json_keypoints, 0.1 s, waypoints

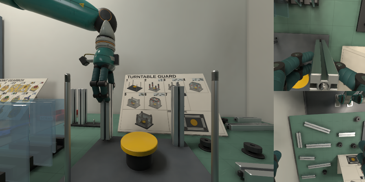R 305 -433 429, 0 0 -100, 0 100 0, 126, tips 0 -75 146, 12 74 147, -12 74 147. L 471 135 153, 1 -1 -100, 100 -1 1, 16, tips 0 17 144, 12 -16 146, -12 -16 146. Base. Head 6 0. Camera 191 9 173, 100 10 0, 10 -100 0
{"right": {"points": [304.9, -433.3, 549.1, 305.0, -506.3, 429.0, 305.0, -360.2, 429.1], "thumb": [0.0, -74.9, 145.6], "index": [11.5, 73.6, 146.7], "middle": [-11.5, 73.6, 146.7]}, "left": {"points": [469.8, 135.3, 273.2, 489.4, 134.5, 153.5, 453.1, 134.8, 153.0], "thumb": [0.0, 17.2, 144.2], "index": [11.5, -16.4, 145.7], "middle": [-11.5, -16.1, 145.8]}, "base": [0.0, 0.0, 0.000], "head": [0.097, 0.002]}

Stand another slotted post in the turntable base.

{"right": {"points": [304.6, -433.2, 549.2, 304.7, -506.2, 429.1, 304.8, -360.1, 429.2]}, "left": {"points": [471.0, 134.6, 263.8, 482.0, 134.7, 143.8, 460.7, 134.7, 143.8], "thumb": [0.0, -6.8, 132.3], "index": [11.5, 0.3, 139.1], "middle": [-11.5, 2.6, 137.9]}, "base": [0.0, 0.0, -0.001], "head": [0.085, 0.005]}
